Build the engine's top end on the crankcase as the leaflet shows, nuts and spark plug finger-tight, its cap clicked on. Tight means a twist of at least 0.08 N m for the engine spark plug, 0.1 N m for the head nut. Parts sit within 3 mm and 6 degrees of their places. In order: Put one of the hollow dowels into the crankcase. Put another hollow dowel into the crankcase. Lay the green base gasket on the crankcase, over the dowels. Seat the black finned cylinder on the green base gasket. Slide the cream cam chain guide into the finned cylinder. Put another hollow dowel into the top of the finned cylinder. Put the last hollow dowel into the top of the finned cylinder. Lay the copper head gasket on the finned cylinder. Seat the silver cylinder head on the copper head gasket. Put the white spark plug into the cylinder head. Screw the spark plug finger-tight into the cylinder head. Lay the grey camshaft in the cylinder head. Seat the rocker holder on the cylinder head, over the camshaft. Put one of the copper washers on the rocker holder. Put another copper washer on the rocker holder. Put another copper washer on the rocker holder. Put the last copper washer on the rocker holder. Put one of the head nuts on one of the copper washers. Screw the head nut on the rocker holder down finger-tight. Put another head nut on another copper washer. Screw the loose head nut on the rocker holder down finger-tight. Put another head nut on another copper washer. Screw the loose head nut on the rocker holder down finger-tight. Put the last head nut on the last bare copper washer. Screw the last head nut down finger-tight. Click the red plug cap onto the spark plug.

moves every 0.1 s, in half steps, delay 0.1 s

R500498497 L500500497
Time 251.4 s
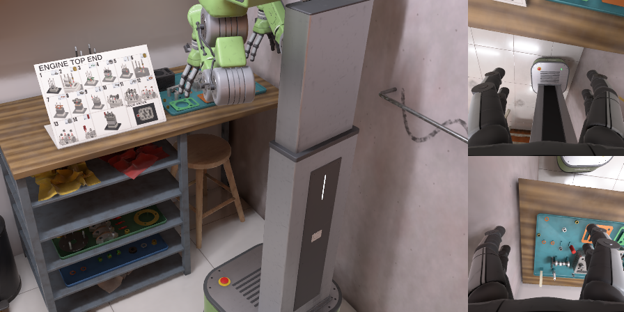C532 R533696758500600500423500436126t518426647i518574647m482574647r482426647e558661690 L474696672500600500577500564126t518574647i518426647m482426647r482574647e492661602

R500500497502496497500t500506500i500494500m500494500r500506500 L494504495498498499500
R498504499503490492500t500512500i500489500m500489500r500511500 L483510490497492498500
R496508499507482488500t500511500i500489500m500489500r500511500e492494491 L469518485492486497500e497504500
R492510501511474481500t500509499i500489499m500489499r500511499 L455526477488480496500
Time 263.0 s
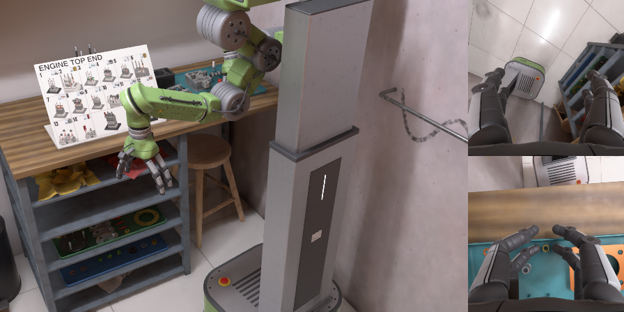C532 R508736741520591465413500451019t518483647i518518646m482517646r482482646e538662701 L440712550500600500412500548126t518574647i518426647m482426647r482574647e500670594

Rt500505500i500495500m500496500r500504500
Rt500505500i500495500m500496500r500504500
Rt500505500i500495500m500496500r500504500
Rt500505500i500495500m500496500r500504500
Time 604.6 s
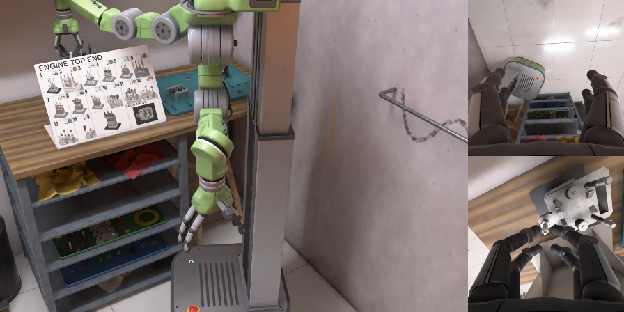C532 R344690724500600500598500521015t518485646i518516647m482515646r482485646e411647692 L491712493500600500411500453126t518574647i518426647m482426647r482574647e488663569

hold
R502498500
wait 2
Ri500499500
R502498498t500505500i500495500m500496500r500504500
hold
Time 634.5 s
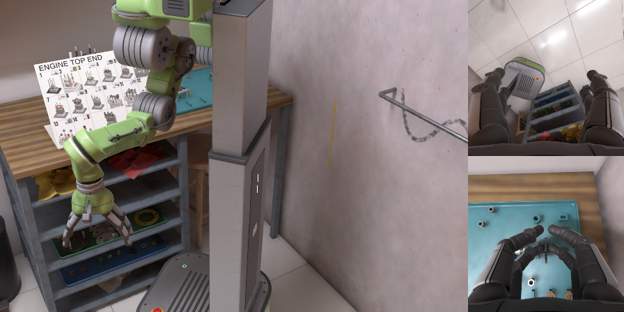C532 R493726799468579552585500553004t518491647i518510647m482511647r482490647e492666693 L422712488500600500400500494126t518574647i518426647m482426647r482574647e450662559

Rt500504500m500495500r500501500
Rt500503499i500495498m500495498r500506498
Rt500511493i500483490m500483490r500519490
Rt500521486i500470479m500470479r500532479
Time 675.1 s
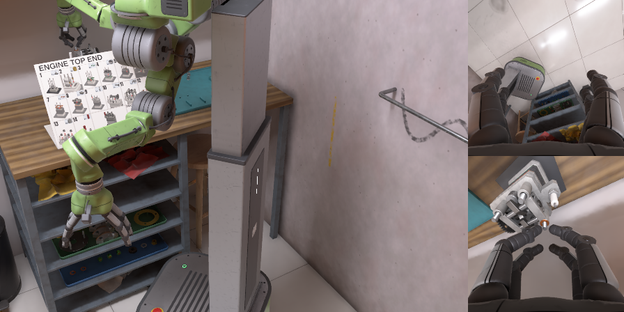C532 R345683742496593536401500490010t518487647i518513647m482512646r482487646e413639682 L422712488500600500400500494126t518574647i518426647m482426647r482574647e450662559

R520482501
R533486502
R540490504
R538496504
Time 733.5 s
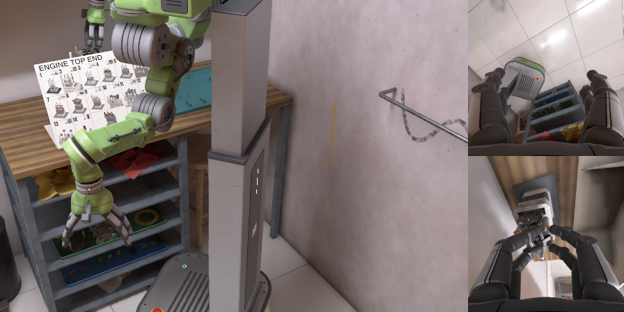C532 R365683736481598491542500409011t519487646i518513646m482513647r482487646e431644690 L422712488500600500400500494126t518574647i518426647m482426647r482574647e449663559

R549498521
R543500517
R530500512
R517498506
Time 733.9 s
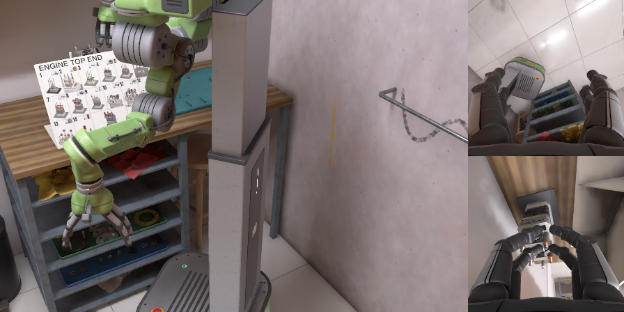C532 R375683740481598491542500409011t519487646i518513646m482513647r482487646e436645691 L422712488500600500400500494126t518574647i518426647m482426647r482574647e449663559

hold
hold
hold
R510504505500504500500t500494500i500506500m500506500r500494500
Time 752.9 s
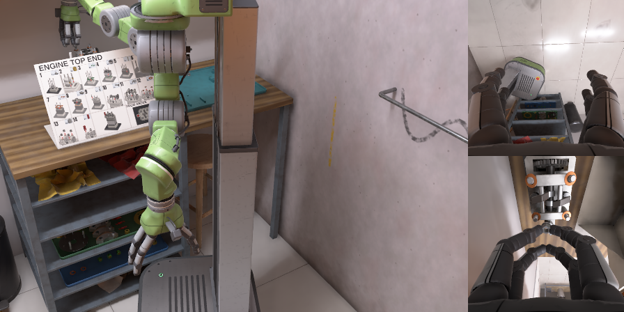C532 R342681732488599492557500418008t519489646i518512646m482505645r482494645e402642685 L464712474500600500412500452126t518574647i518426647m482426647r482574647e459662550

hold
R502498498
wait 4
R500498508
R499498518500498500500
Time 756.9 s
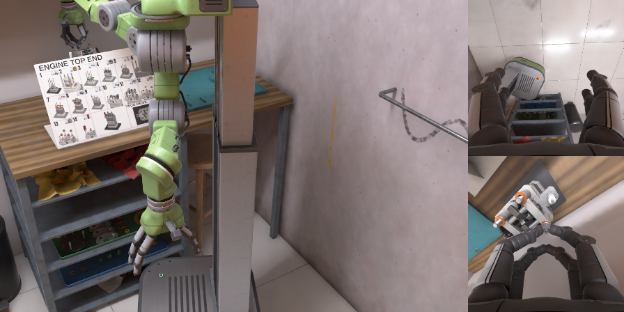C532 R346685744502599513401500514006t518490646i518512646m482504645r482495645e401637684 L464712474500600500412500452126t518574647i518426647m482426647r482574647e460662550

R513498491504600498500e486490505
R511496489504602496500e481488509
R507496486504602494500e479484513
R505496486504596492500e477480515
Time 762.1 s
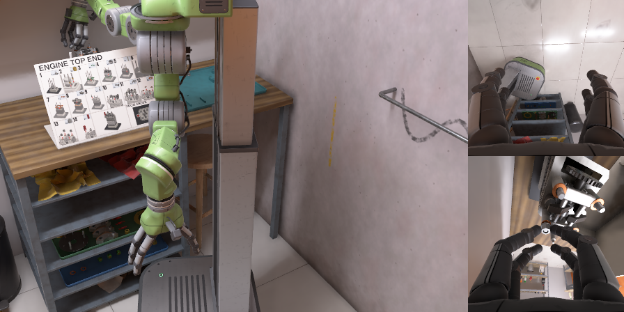C532 R343684736478592468582500443012t518486647i518514647m482515646r482487647e403646698 L464712474500600500412500452126t518574647i518426647m482426647r482574647e460662549

Rt500500499m500496500r500505500
Rt500500499m500496500r500505500
Rm500496500r500505500
Rm500496500r500504500
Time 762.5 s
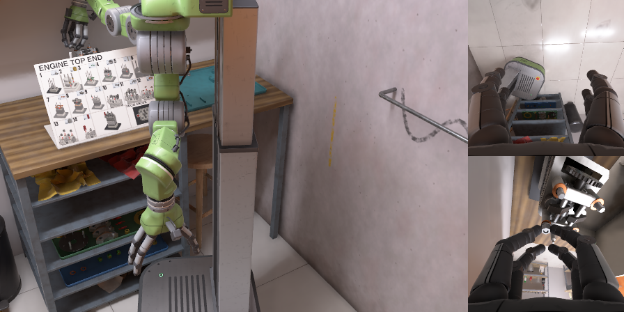C532 R343684736478592468582500443011t518487647i518514647m482510646r482492647e403646697 L464712474500600500412500452126t518574647i518426647m482426647r482574647e459662549

Rm500496500
R502496498500504500500i500498499m500499500
R500498500502532498500t500512495i500482492m500484492r500517491e513508485 Le500502500
R498498502504564496500t500522489i500468482m500470481r500531480
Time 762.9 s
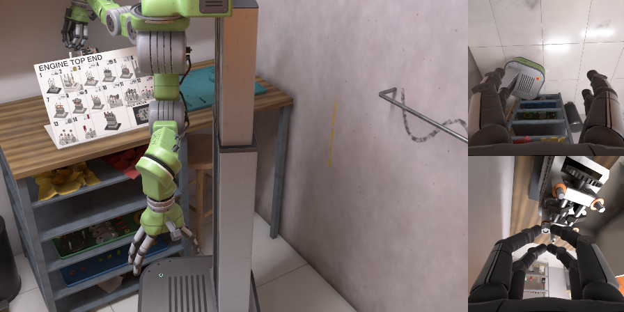C532 R343684736478592469581500442011t518486647i518514647m482508647r482494647e403646697 L464712474500600500412500452126t518574647i518426647m482426647r482574647e459662549

R498498502504580494500t500529483i500459472m500462471r500539469
R498498502504584494500m500463472r500538470
R498498504504584492500i500461474m500463473
R500498506502584492500r500537471
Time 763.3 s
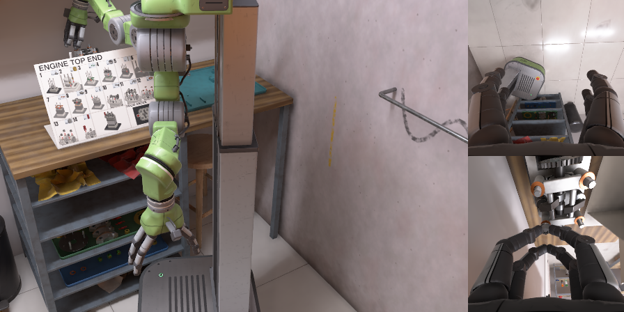C532 R342684738469594486541500409006t518489646i518511646m482506645r482497646e407653691 L464712474500600500412500452126t518574647i518426647m482426647r482574647e459662549

R500498506501586490500
R502498508499590488500
R503498510497598488500
R505498508495604488500
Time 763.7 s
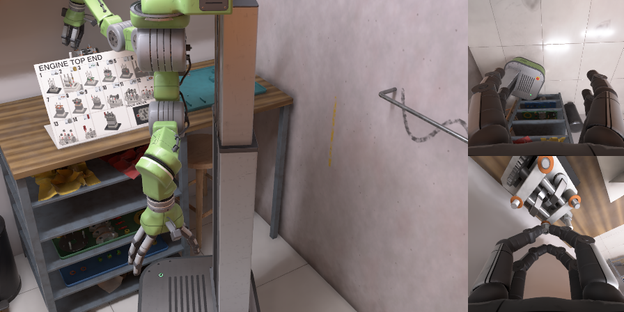C532 R341685740474596506478500402006t518489646i518511646m482506645r482497646e406655685 L464712474500600500412500452126t518574647i518426647m482426647r482574647e459662549

R507498508493606490500
R511498509492608494500
R514498507492608496500e482470505 Le500502500
R516498505492608498500
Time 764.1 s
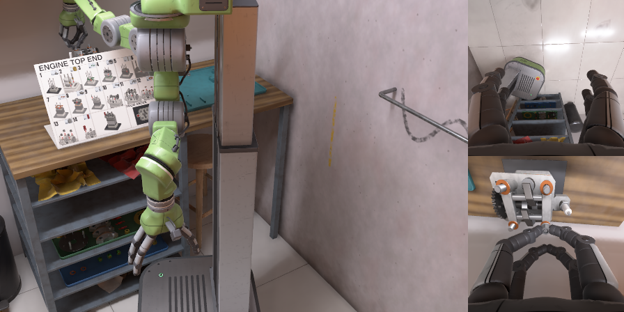C532 R343685743488598515422500438006t518489646i518511646m482506645r482497646e402649683 L464712474500600500412500452126t518574647i518426647m482426647r482574647e459662550

R516498501494610500500
R516496497498610500500
R516496495500608500500
R515496491502608498500
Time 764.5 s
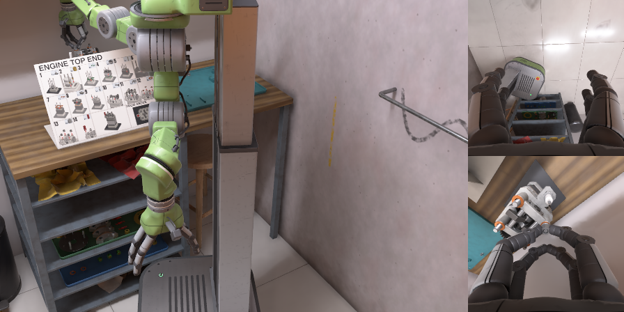C532 R346685743503599514403500523006t518489646i518511646m482506645r482497646e400642684 L464712474500600500412500452126t518574647i518426647m482426647r482574647e459663549

R513496489504606496500e486470505
R511496489504600494500
R509496487504594494500e479472511
R505496486504592492500e477474515
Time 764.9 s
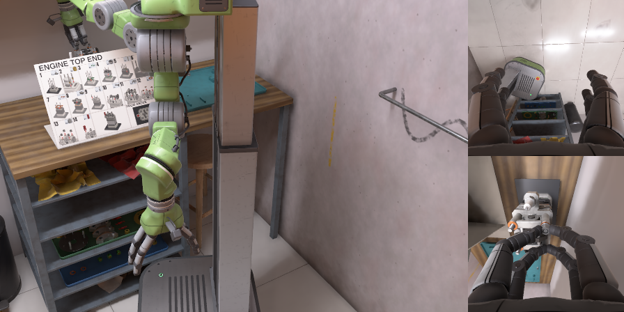C532 R349685742515598509446500584006t518489646i518511646m482506645r482497646e397635685 L464712474500600500412500452126t518574647i518426647m482426647r482574647e459663549

R503496486503592490500e475474522 Le500494502
R503496488501584490500e476472525
R502496492500554494500e485480517
hold
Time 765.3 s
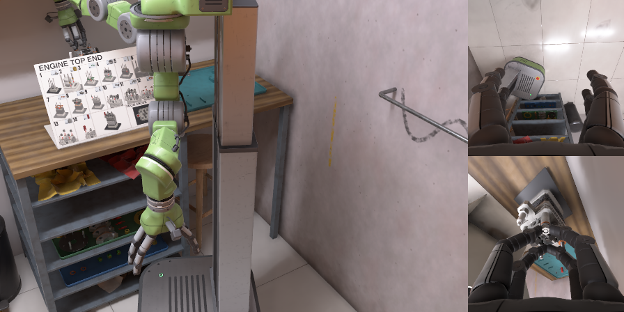C532 R349685739525597498508500600006t518489646i518511646m482506645r482497646e392629689 L464711474500600500412500452126t518574647i518426647m482426647r482574647e459662549

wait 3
Rt500522488i500469482m500471481r500530480
Rt500508497i500489496m500489495r500511495
Rt500499500i500501500m500501500r500499500
Rt500499500r500499500
Rt500498500i500501500m500501500r500499500
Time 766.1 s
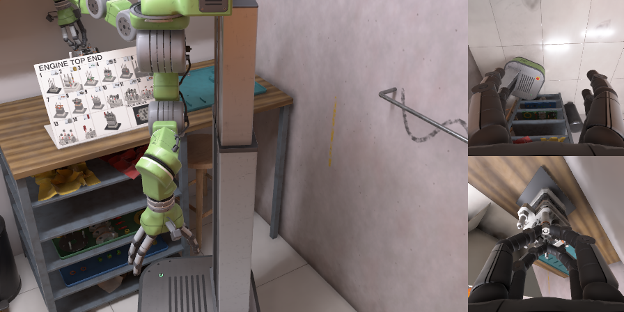C532 R349685739525597496516500599010t518487646i518513647m482508646r482495646e391628690 L464712474500600500412500452126t518574647i518426647m482426647r482574647e459662549

Rt500498499i500501499m500501499r500499499
Rt500495500i500504500m500506500r500494500
Rt500495500i500505500m500507500r500489500
Ri500504500m500507501
Rt500500501i500501500m500505501
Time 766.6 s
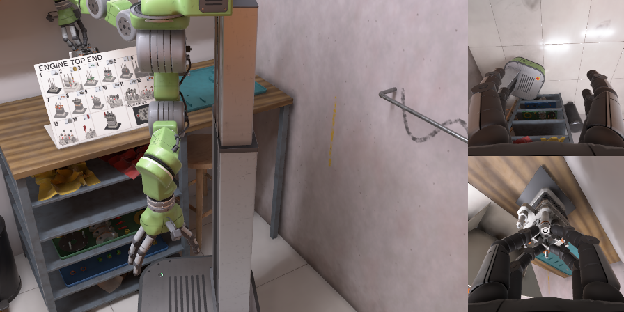C532 R349685739525597496517500599020t518482646i518517646m482514646r482488646e392628690 L464712474500600500412500452126t518574647i518426647m482426647r482574647e459662549

R502498498500492502500
R504498504500454506500
R503500508499410512500r500499500
R501500510497388512500e525560478
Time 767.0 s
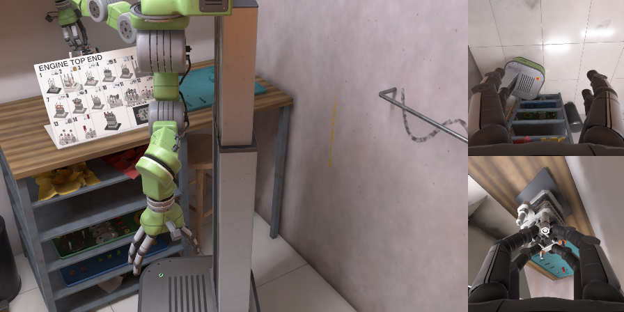C532 R349685740523597501494500600019t518482647i518517646m482517647r482483646e392631689 L464712474500600500412500452126t518574647i518426647m482426647r482574647e459662549

R499498510497384510500e523550483
R495498512496384508500e512526495 Le500496500
R493500510494384504500
R490498507498384502500
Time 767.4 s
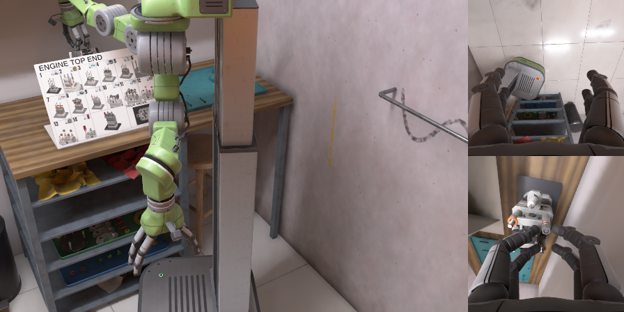C532 R348685743509599512421500561019t518482647i518517646m482517647r482483646e397642685 L464711474500600500412500452126t518574647i518426647m482426647r482574647e459663550

R488502501500382500500
R486498499502382500500
R488498495506384500500
R489498491508384502500
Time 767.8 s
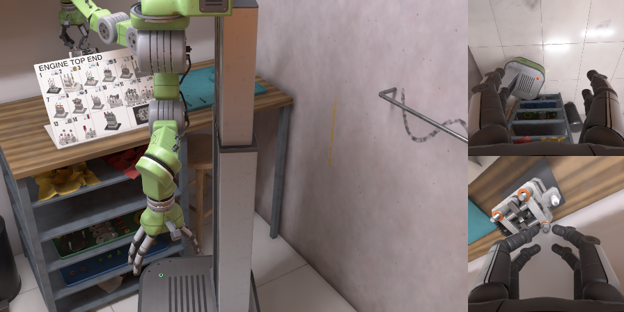C532 R344685743497599515402500481019t518482647i518517646m482517647r482482646e400648685 L464712474500600500412500452126t518574647i518426647m482426647r482574647e459662550

R491496489510384507500
R495496488509382509500
R499496486507382512500
R501496486505384514500
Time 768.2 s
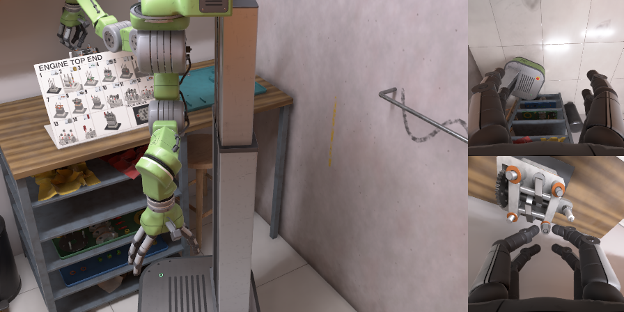C532 R342685741480597512451500413019t518482647i518517646m482517647r482482646e404655684 L464712474500600500412500452126t518574647i518426647m482426647r482574647e459662550

R503496486503384514500
R505496488499384514500
R507498488495384512500
R509496491495384510500
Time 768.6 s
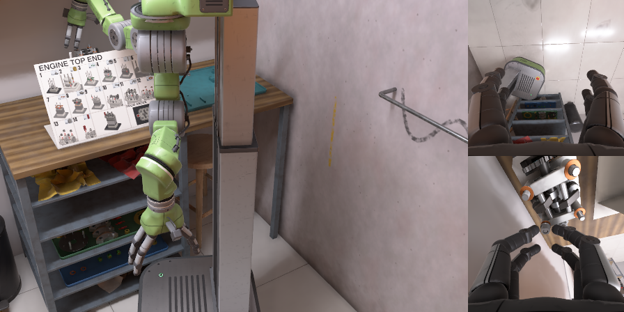C532 R342685738469594489533500406019t518482647i518517646m482517647r482482646e407656689 L464712474500600500412500452126t518574647i518426647m482426647r482574647e460662550

R510496493496390508500
R508496495496432506500
R504496496498474502500
hold
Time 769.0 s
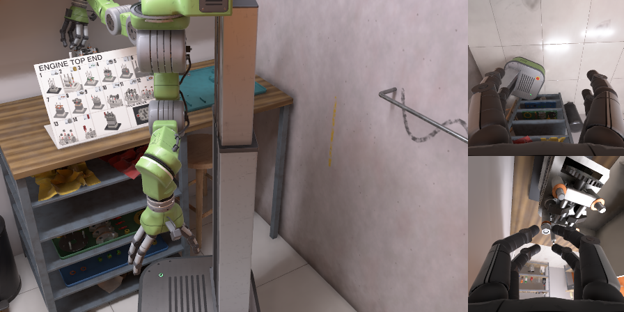C532 R343685736478592468582500443019t518482647i518517646m482517647r482482646e404645697 L464712474500600500412500452126t518574647i518426647m482426647r482574647e460662549

hold
Rt500504499i500498500m500497500r500502500
Rt500506499i500496500m500495500r500504500
R502498498i500496500r500504500
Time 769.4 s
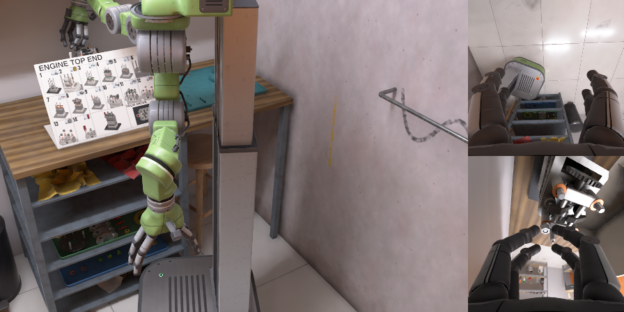C532 R343684736479592468583500444017t518484647i518517646m482516647r482483646e403644697 L464712474500600500412500452126t518574647i518426647m482426647r482574647e459662549

Rt500505500i500496500m500495500r500505500
Rt500499500i500496500m500495500r500505500
Ri500501500m500495500
Rm500495500r500505500
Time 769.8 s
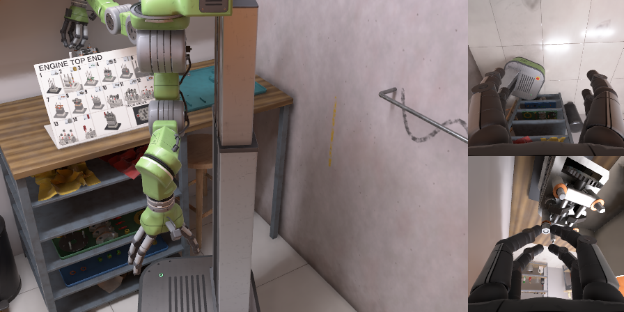C532 R343684736479592468582500443011t518487647i518514647m482511647r482488646e403645697 L464712474500600500412500452126t518574647i518426647m482426647r482574647e459662550

Ri500501500m500495500r500505500
Rm500496500r500505500
Rt500501499i500498499m500498499r500501499
R502498498502506500500t500513495i500482493m500483491r500516492
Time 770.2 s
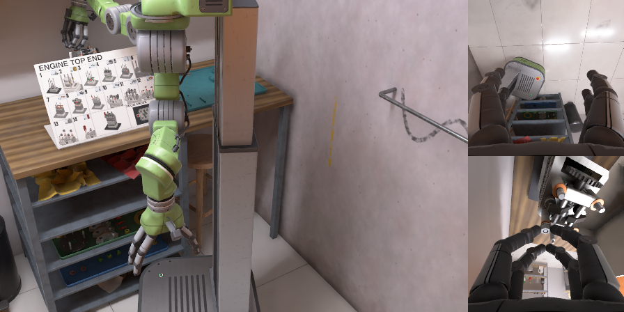C532 R343684736479592468582500443013t518485647i518515647m482506647r482493647e403645697 L464712474500600500412500452126t518574647i518426647m482426647r482574647e459662550

R500498500502536500500t500523488i500468482m500469479r500530480
R498498502504566498500t500501500i500497499m500495498r500504498
R498498502504582496500t500511495i500481491m500481490r500519490
R498498504504584494500t500521488i500468481m500468478r500532479
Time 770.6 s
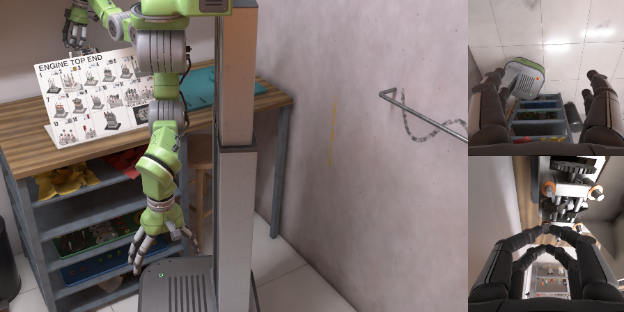C532 R342685737471593479560500420009t518488646i518512646m482505646r482493646e406649694 L464712474500600500412500452126t518574647i518426647m482426647r482574647e459662550

R498498506502584492500t500527484i500462475m500462471r500538472
R498498506501586490500t501527484m500462471r500538472
R500498508501588490500
R501498508499592488500
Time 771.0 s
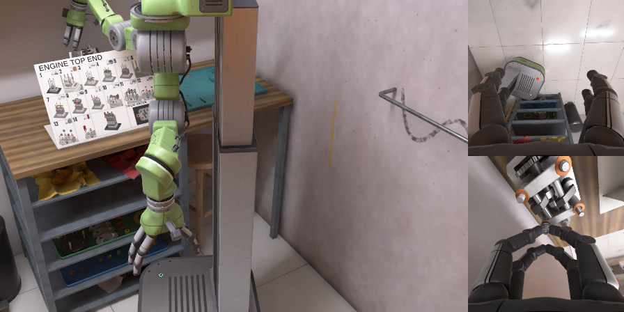C532 R341685739470595499501500400006t518489645i518511645m482504645r482494645e407655687 L464712474500600500412500452126t518574647i518426647m482426647r482574647e459662550

R503498508497598488500t500526485
R505498510495604488500
R509498509493608490500
R511498509492610494500
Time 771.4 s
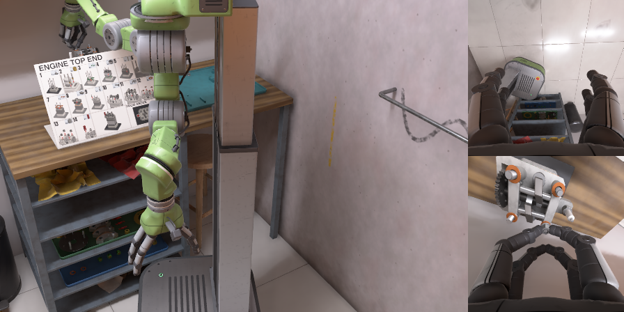C532 R342685742484598514434500425006t519489645i518511645m482504645r482494645e404653684 L464712474500600500412500452126t518574647i518426647m482426647r482574647e459662550

R514498507492610496500
R516498503492608498500
R516498499496610500500e488470505
R516496497498610500500
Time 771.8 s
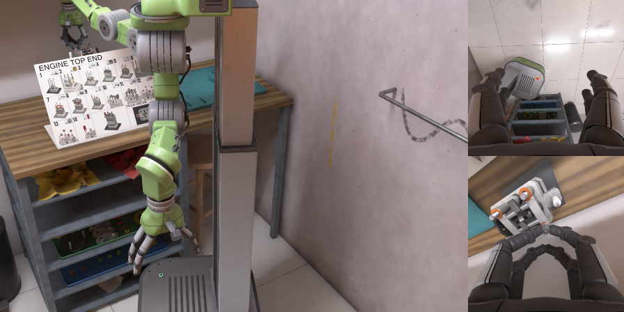C532 R345686744499599515400500496006t518489645i518511645m482504645r482494645e401645684 L464712474500600500412500452126t518574647i518426647m482426647r482574647e459662550

R516496493500610500500
R515496491504608500500
R513496489504604496500e486468505
R511496487504600494500e481464509 Le500502500
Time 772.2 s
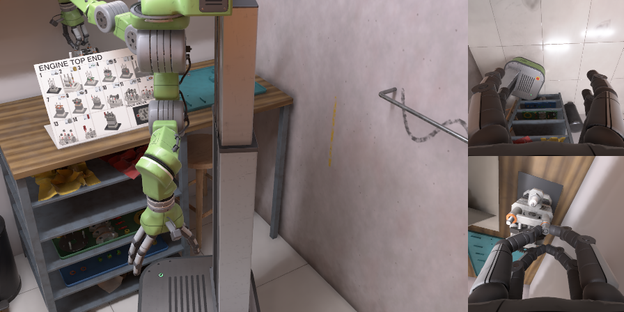C532 R348686742511599512427500568006t518489645i518511645m482504645r482494645e399638684 L464712474500600500412500452126t518574647i518426647m482426647r482574647e459662550

R507496486504596492500e479470513
R505496486504592492500e477476517
R503496488502586492500e477474523
R501496490500578492500e478470525
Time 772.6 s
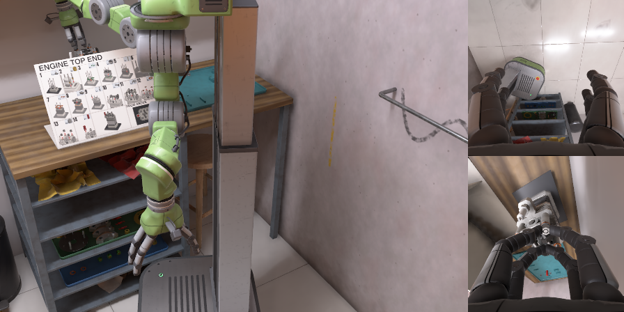C532 R349685740522597503488500599006t518489645i518511645m482504645r482494645e394632687 L464712474500600500412500452126t518574647i518426647m482426647r482574647e459662549

R500496492500548494500e487480517
R502496496500518498500e496492506
hold
hold
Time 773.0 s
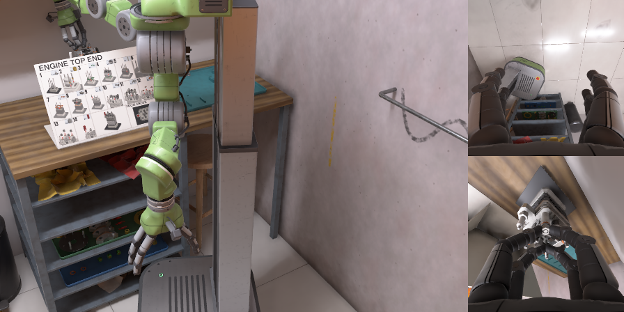C532 R349685739526597496517500599006t518489645i518511645m482504645r482494645e391628690 L464712474500600500412500452126t518574647i518426647m482426647r482574647e459663549

Rt500520489i500470483m500470480r500530481
Rt500507497i500489496m500489495r500511495
Rt500499500i500501500m500501500r500499500
Rt500499500
Rt500499500i500501500m500501500r500499500
Rt500498500i500501500m500501500r500499500
Rt500497500i500503500m500503500r500497500
Rt500497499i500504499m500503499
Rt500499500i500503500m500503500r500497500
Ri500501500m500508500r500494500
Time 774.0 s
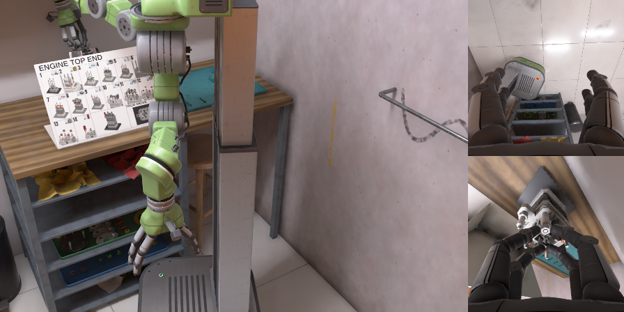C532 R349685739525597496516500599016t518484646i518515646m482508646r482490646e391628690 L464712474500600500412500452126t518574647i518426647m482426647r482574647e459663549

R502498498500494502500t500500501i500500501m500508501r500494500
R504498504500454506500i500500501
R503500508499410512500t500499501r500497501
R503500510497388512500m500502500e526560476
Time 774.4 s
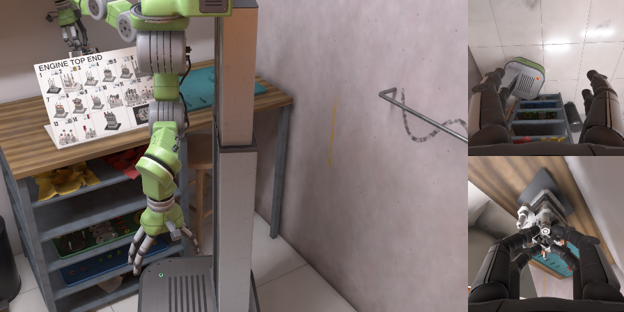C532 R349685739524597499503500600018t518483646i518517646m482515646r482484646e392631689 L464712474500600500412500452126t518574647i518426647m482426647r482574647e459663549

R499498510497384510500
R495498512496382508500
R491500509496382504500
R490500507498384502500
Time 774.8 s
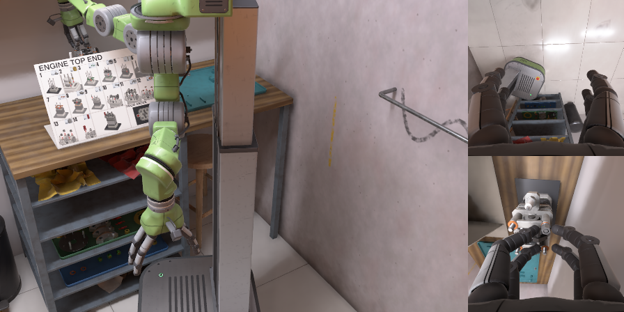C532 R348685742510599512428500569019t518483647i518517647m482517646r482483647e397643685 L464712474500600500412500452126t518574647i518426647m482426647r482574647e459663549

R488498503500384500500
R488498499502384498500
R488496495506382500500
R489496491508382502500
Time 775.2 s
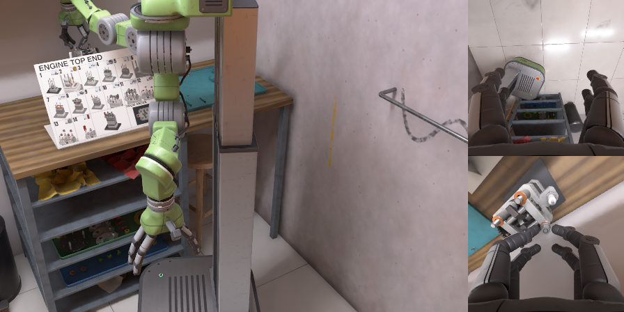C532 R345686744499599515400500491019t518483647i518517647m482517646r482483647e399650685 L464712474500600500412500452126t518574647i518426647m482426647r482574647e459663549

R493498490510384505500
R495498488509384509500
R497498486507384512500
R499496486505384514500
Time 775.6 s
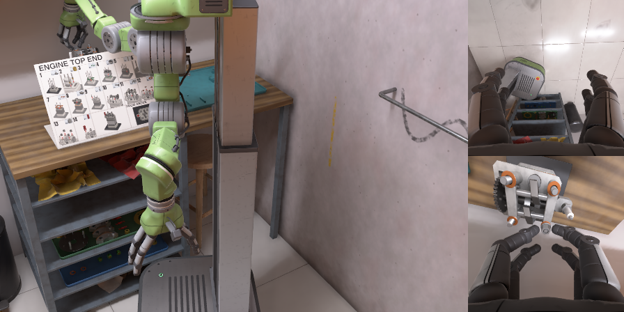C532 R342685742482598513441500419019t518483647i518517647m482517646r482483647e403657685 L464712474500600500412500452126t518574647i518426647m482426647r482574647e459663549

R503496486503382514500
R507496486499382514500
R509496489495384514500
R509496491495384510500
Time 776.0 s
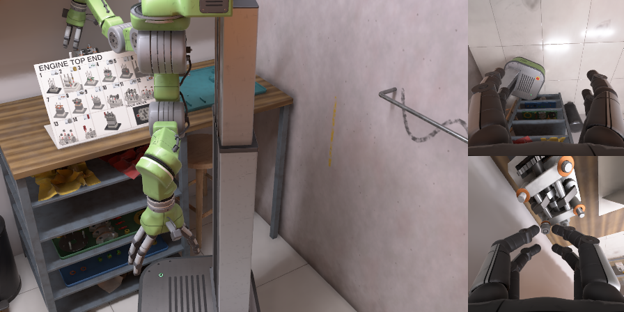C532 R342685738469595493523500403019t518483647i518517647m482517646r482483647e407657689 L464712474500600500412500452126t518574647i518426647m482426647r482574647e459663549

R508496493496392508500
R506496494496432504500
R504496496498474502500
hold
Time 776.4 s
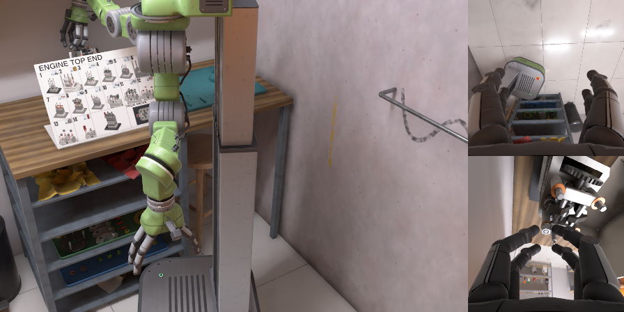C532 R343685736478592468581500442019t518483647i518517647m482517646r482483647e403646697 L464712474500600500412500452126t518574647i518426647m482426647r482574647e460663549

hold
hold
hold
Rt500505500i500495500m500495500r500506500
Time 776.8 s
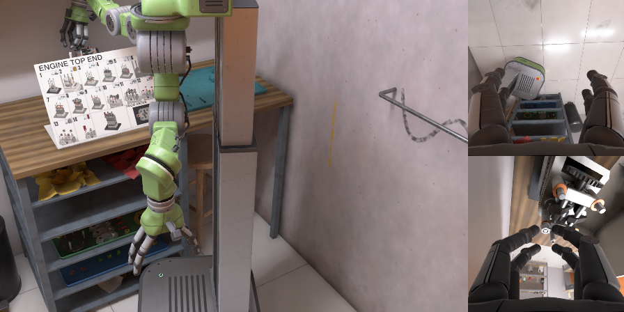C532 R343685736478592468582500443019t518483647i518517647m482517646r482483647e403646698 L464712474500600500412500452126t518574647i518426647m482426647r482574647e459663549

hold
Rt500505500i500495500r500506500
Rt500505500m500495500r500506500
Rt500501500i500499500m500495500r500506500
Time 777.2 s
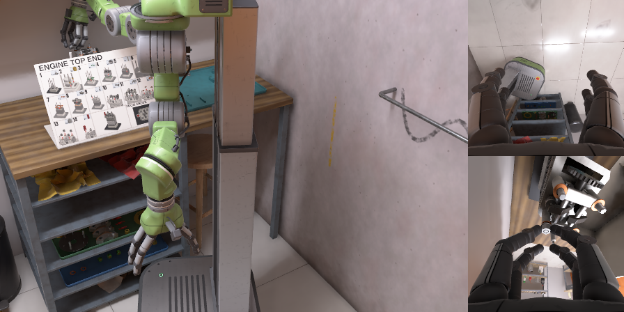C532 R343685736478592468582500443011t518487647i518514647m482513646r482489647e403646698 L464712474500600500412500452126t518574647i518426647m482426647r482574647e460663549

Rm500495500r500506499
Rt500500499m500495500r500505499
Rm500495500
Rt500508497i500489496m500492496r500509496
Rt500519491i500473486m500477486r500524486
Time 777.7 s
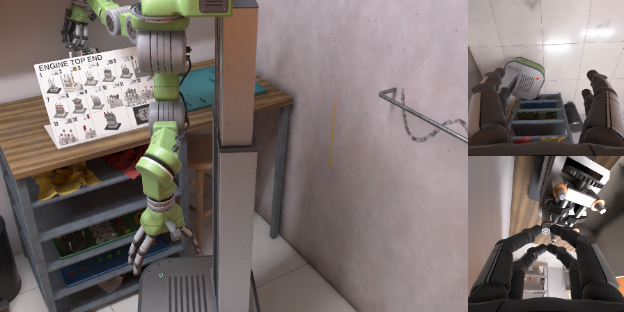C532 R343685736478592468582500443011t518487647i518514647m482507647r482494647e403646698 L464712474500600500412500452126t518574647i518426647m482426647r482574647e459663549

R502498498502518500500t500528484i500461475m500465474r500536473
R500498500504552498500t500530482i500459472m500463472r500538471
R498498502504576496500m500464473
R498498504502582494500
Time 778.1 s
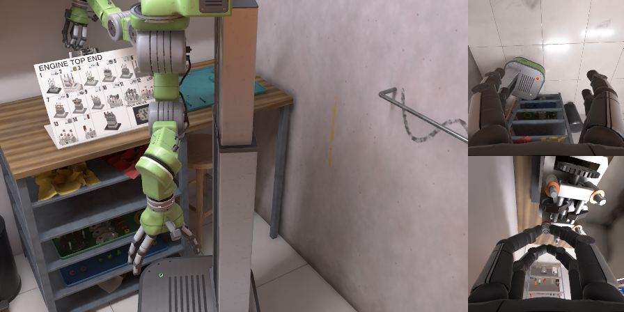C532 R343685737474593474572500430006t518489646i518511646m482505645r482496645e405650695 L464712474500600500412500452126t518574647i518426647m482426647r482574647e460663549

R498498504502584492500i500462474
R500498504502584492500
R500498506503586490500
R502498506501590488500
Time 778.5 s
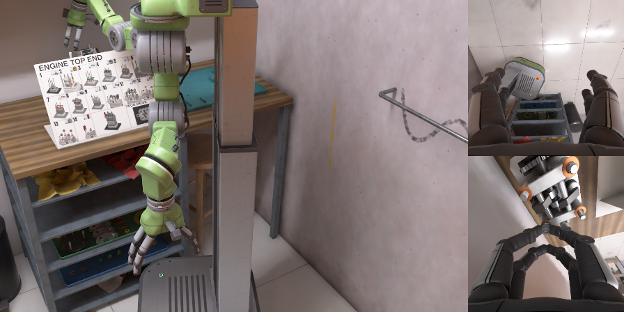C532 R341685739469595496511500401005t518489646i518510646m482505645r482496645e407657689 L464712474500600500412500452126t518574647i518426647m482426647r482574647e459663549

R503498508499594488500
R505500508495600488500
R507500508493606490500
R509498509493608492500
